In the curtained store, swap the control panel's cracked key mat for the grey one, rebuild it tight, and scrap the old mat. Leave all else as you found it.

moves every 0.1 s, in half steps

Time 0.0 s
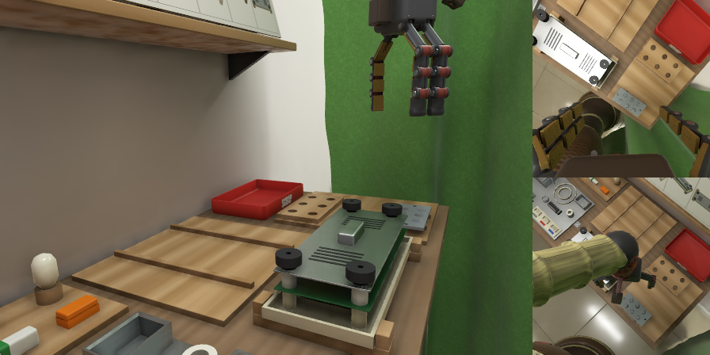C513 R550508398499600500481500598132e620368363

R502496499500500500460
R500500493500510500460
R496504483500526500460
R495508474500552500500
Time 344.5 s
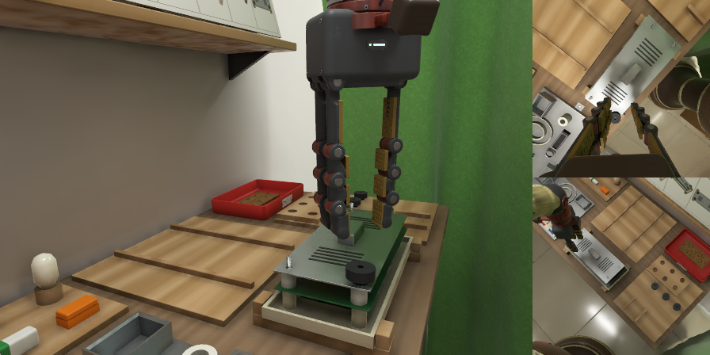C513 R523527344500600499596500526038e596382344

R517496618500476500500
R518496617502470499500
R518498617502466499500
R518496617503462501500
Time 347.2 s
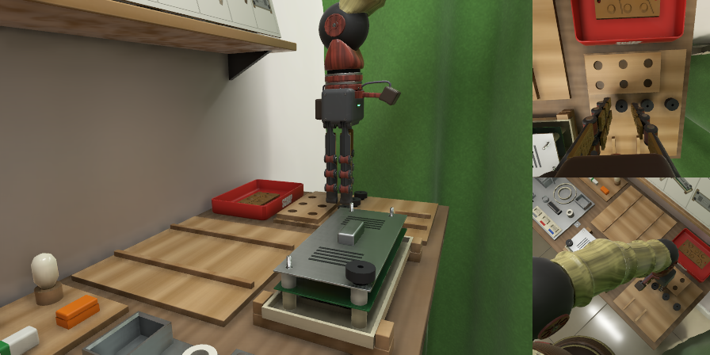C513 R534543420500600500546500589038e592395384

R508530495
R503524498501500502500
R503514498
hold
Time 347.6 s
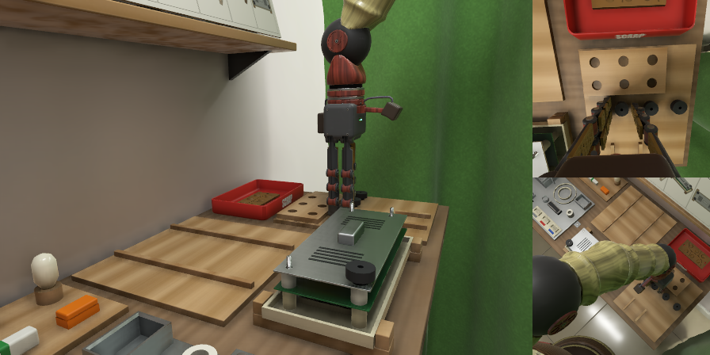C513 R534549419500600500546500589038e590398385

R502496499
hold
R502496499500500500480
hold
hold
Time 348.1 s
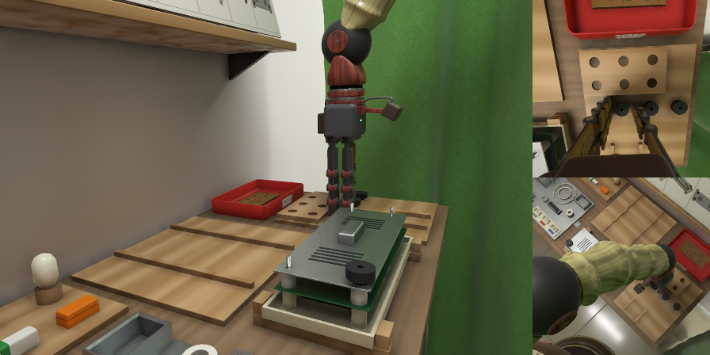C513 R534549419500600500546500589038e590398385

hold
hold
hold
hold
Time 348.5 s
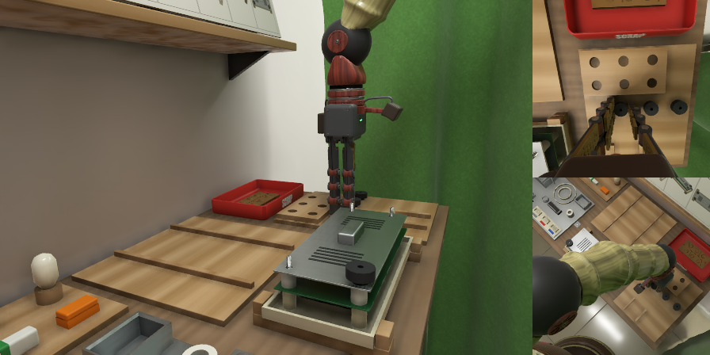C513 R534549419500600500546500589025e590398385

hold
hold
hold
R502494499
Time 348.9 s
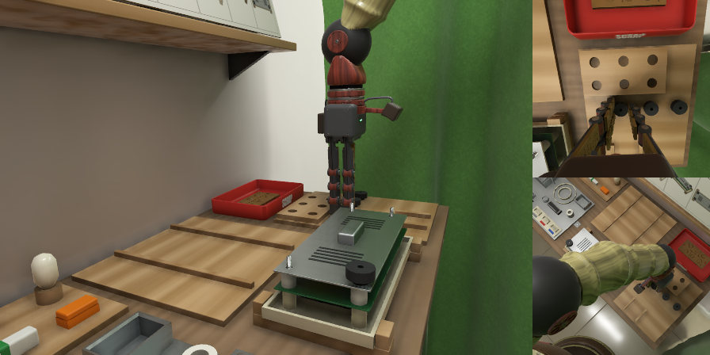C513 R534549419500600500546500589024e590398385

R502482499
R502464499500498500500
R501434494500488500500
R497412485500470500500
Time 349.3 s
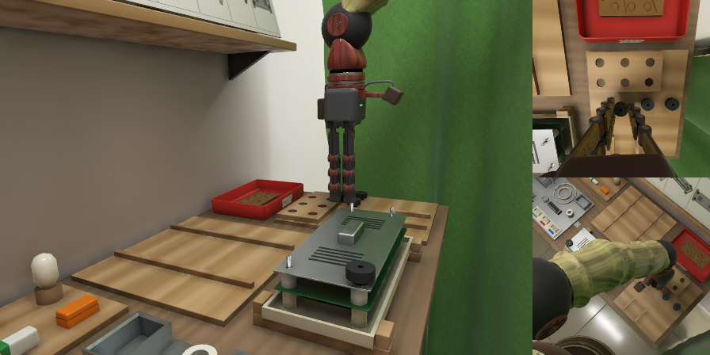C513 R534540419500600500541500591024e593394383

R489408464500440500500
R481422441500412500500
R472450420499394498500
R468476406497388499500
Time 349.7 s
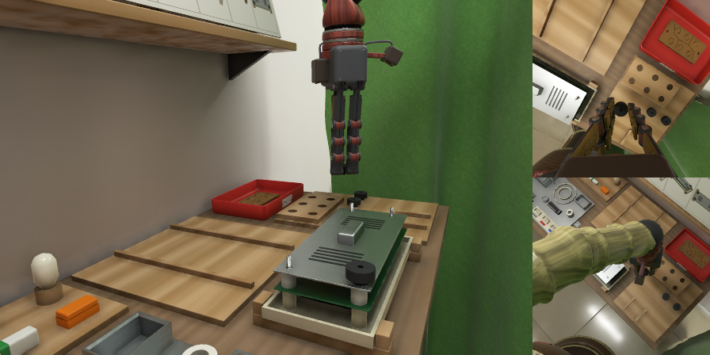C513 R530527406500600501479499598025e598385374

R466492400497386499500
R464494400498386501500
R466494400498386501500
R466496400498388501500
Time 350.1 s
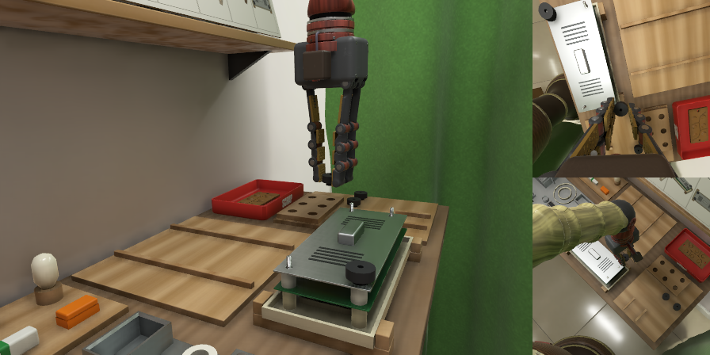C513 R522527385500600501415500552025e595384364

R466496400498388501500
R465496401498386501504
R465496401498386501500
R465496401497386499500
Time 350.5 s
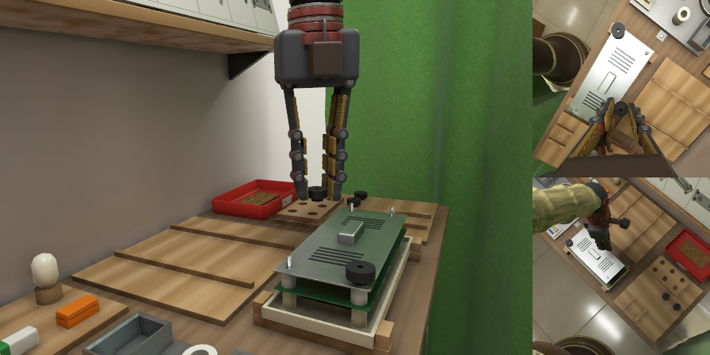C513 R514526365500600501403500475024e591385355

R466498400497386499500
R466498400497388499500
R468504406497390502500
R473508418497394502500
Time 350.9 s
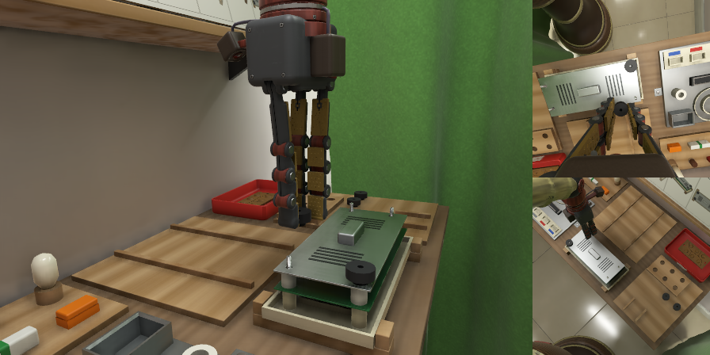C513 R507527345500600501450501413024e586388345

R481514445498418501500
R490514470498446501500
R496510491498474501500
hold
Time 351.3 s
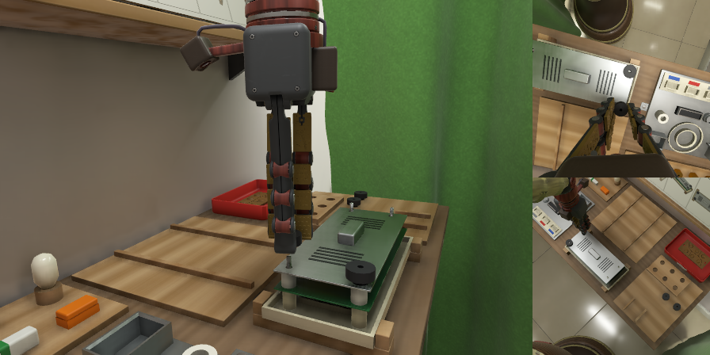C513 R505530339500600500483500402024e584390342

hold
hold
hold
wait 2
R504496502
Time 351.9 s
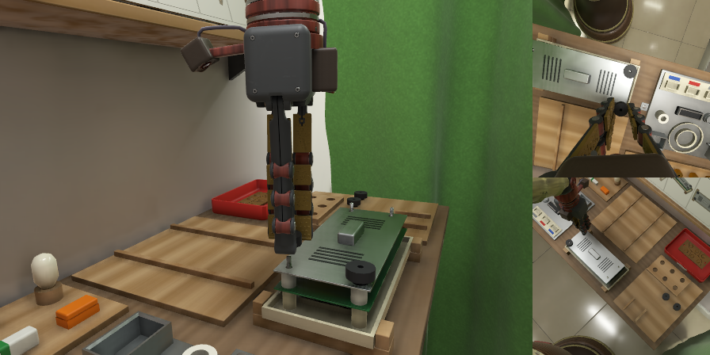C513 R505530339500600500482500402024e583390342

hold
hold
hold
R501498502
R500500500
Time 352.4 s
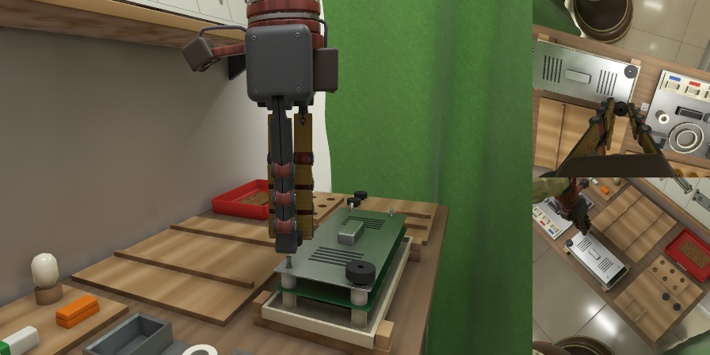C513 R505530339500600500482500402024e584390342

R500502500
R502504499
R503504501
R503504501
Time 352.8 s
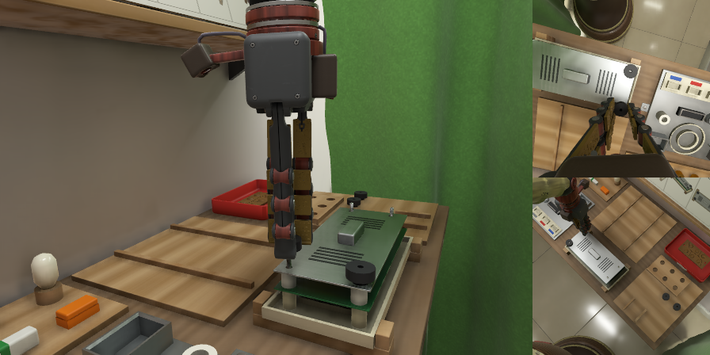C513 R505532339500600500482500402024e583391342

R503504501
R503504501
R503502501
R503502501
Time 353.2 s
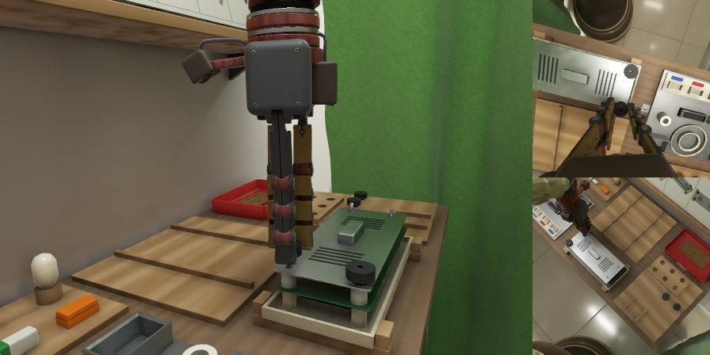C513 R505533339500600500482500402024e582392342

R503502501
R503502501
R501502502
R501504502
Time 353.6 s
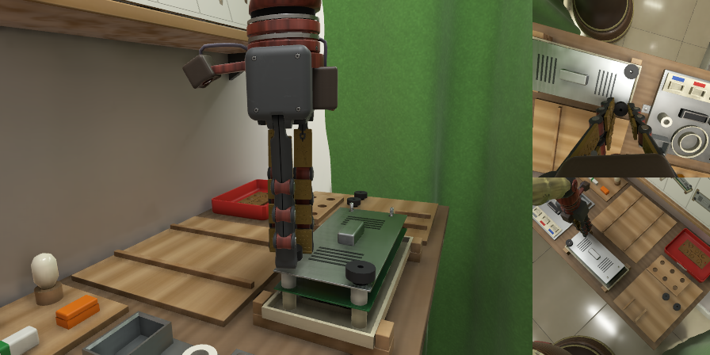C513 R505534339500600500482500402024e582392342

R503504501
R503502501
hold
hold
R503500501500550500500
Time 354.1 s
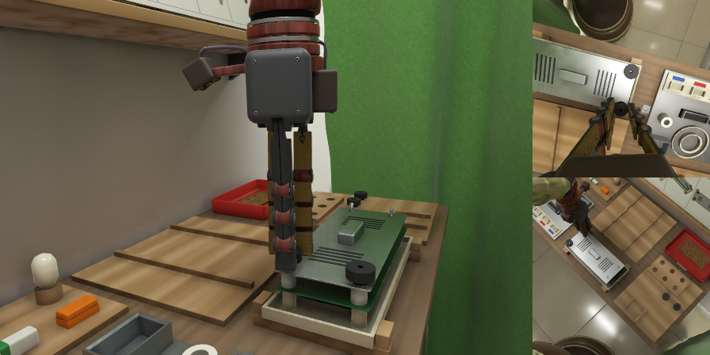C513 R505535339500600500480500402024e581393342

R503500501500600500500
R503500501500624500500
R503500501500626500500
R503500501500628500500
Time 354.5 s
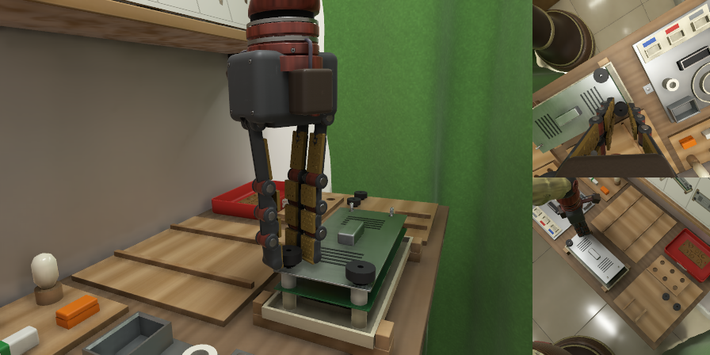C513 R505535339500600500413500451024e581393342

R503500501500628500500
R503500501502628499500
R503500501502628499500
R503500501502628499500
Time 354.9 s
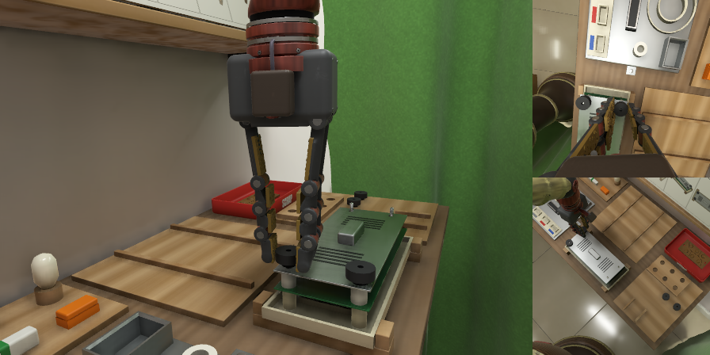C513 R505535339500600500407500538024e581393342

R503500501500628500500
R502500499500628500500
R502500499500628500500
R502500499500628500500
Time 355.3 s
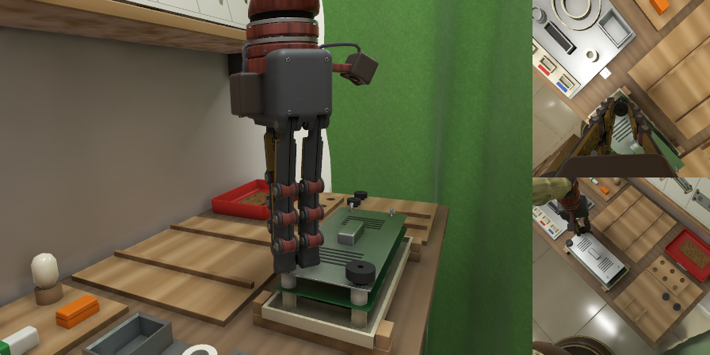C513 R505535340500600500472500596024e581393342

R502500499500624500500
R502500499500596500500
R502500499500564500500
R502500499502546499500
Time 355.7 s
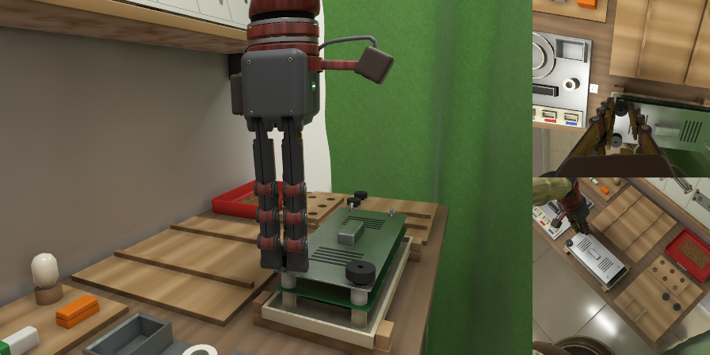C513 R505535339500600499532501595024e581393342

R502500499502544499500
R502500499500544500500
R502500499501548502500
R502500499501576502500
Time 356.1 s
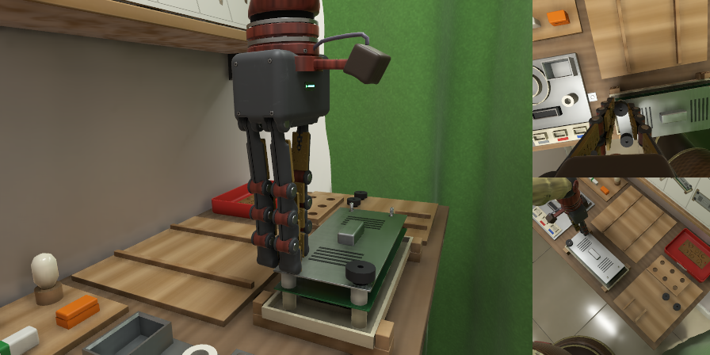C513 R505535339500600500561500579024e581393342

R502500499501600502500
R502500499500590500500
R500500500500564500500
R500500500500548500500
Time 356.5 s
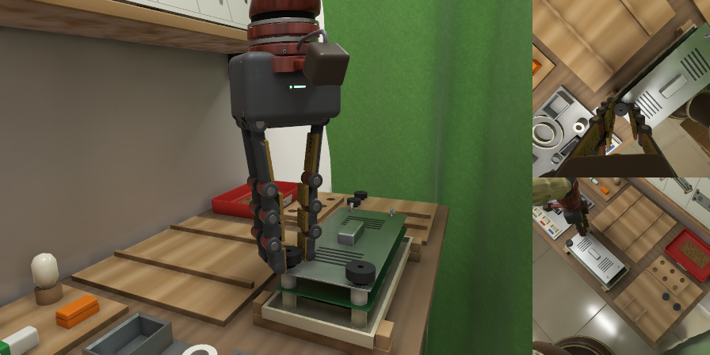C513 R505535339500600500594500534024e581393342

R500500500500544500500
R500500500500542500500
R500500500502548499500
R500500500502576499500
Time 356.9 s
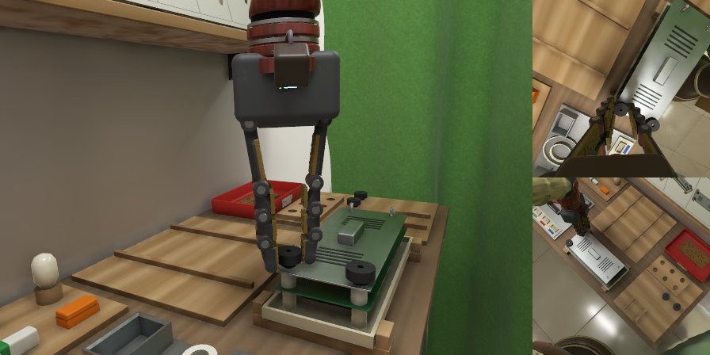C513 R505535339500600500600500501024e581393342

R500500500502606499500
R500500500501624502500
R501500502501628502500
R501500502501628502500
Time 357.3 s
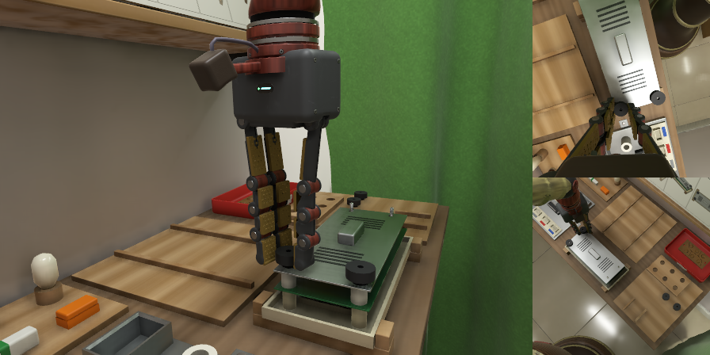C513 R505535339500600500566500425024e581393342

R501500502500620500500
R501500502500578500500
R503500501502532499500
hold
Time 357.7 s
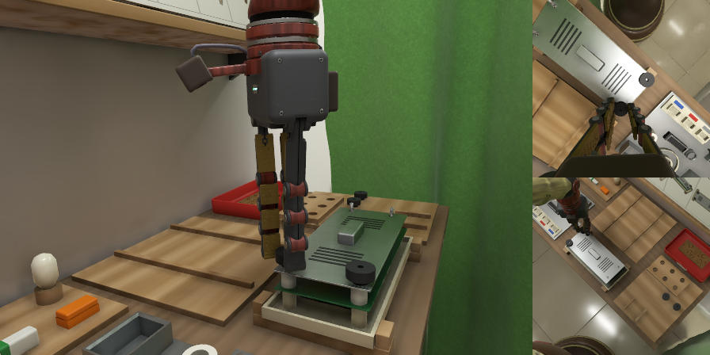C513 R505535339500600500526500404024e581393342

hold
R503496501
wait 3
R503498501500500500515
R503498501500496500509
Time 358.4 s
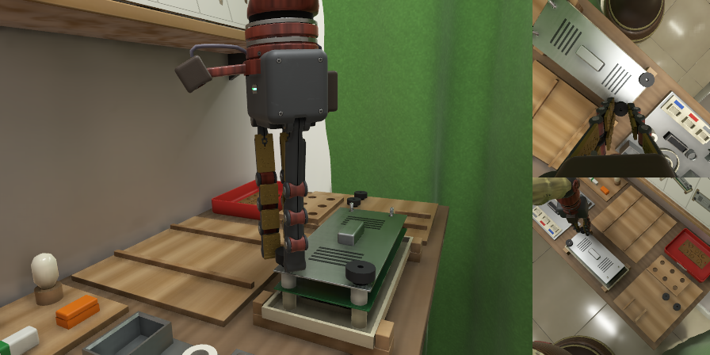C513 R505535339500600500526500404024e581393342

R503500501500486500500
R503500501500472500500
R501498502498434501500
R501496502498398501500
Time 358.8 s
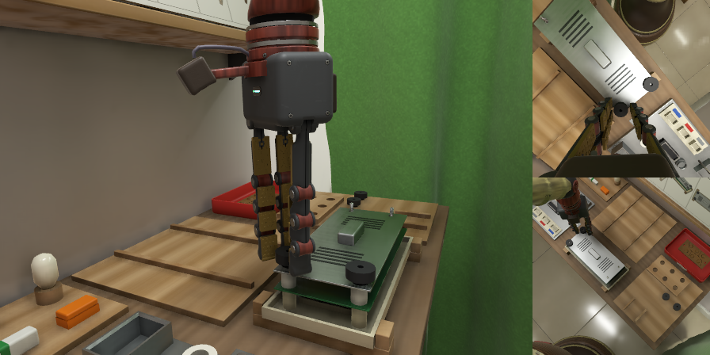C513 R505535339500600500548500412033e581393342

R501496502498378501500
R501496502500374500500
R501496502500374500500
R503498501498374501500
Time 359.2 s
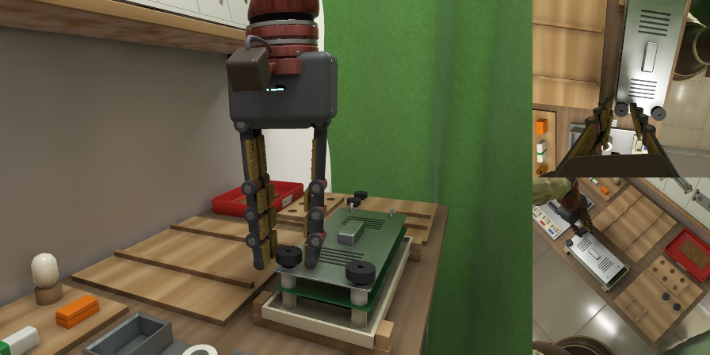C513 R505535339500600500598500481033e581393342

R503498501498374501500
R503496501500372500500
R501496502500372500500
R501496502499374498500
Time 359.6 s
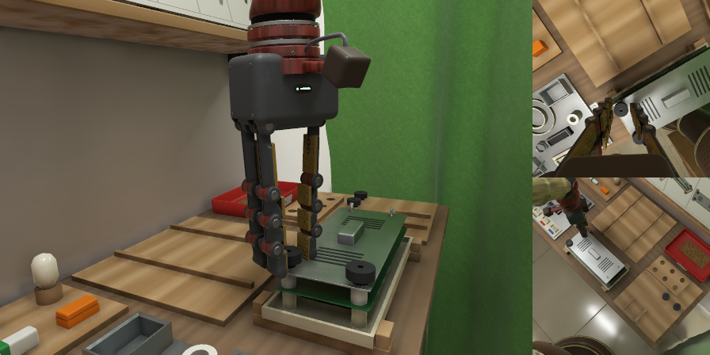C513 R505535339500600500583500557033e581393342

R501498502499374498500
R501498502498374501500
R503498501498374501500
R503496501500374500500
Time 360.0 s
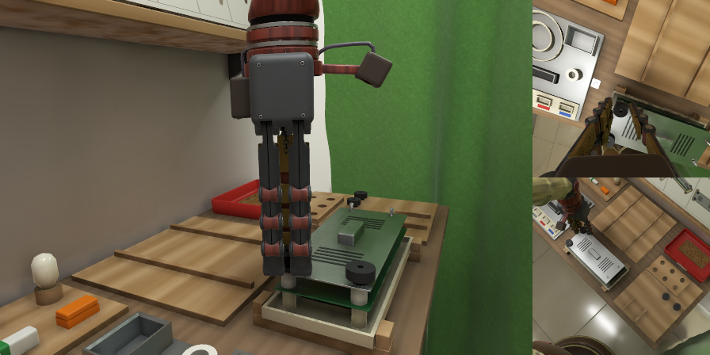C513 R505535340500600500497500600033e581393342

R502496499500372500500
R502496499500372500500
R503498501498374501500
R503496501498374501500
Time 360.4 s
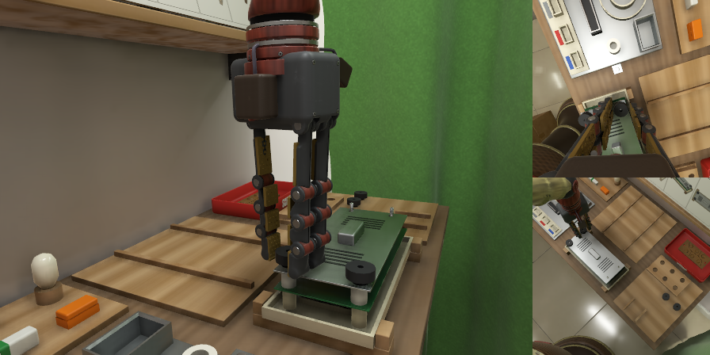C513 R505535339500600500419500559033e581393342

R501496502500374500500
R501496502500374500500
R503498501499374498500
R503498501499374498500
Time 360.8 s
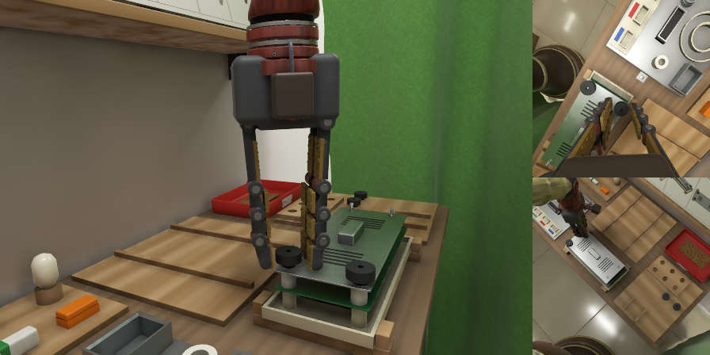C513 R505535340500600500403500474033e581393342

R502496499498374501500
R502496499498382501500
R503496501498422501500
R501498502500468500500
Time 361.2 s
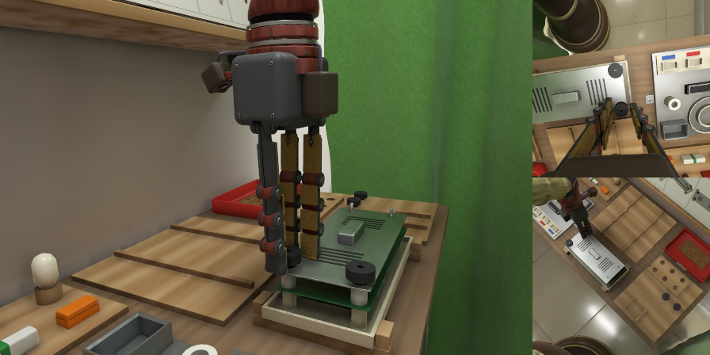C513 R505535339500600500449500414033e581393342

hold
hold
R503496501500502500489
R503496501500504500500
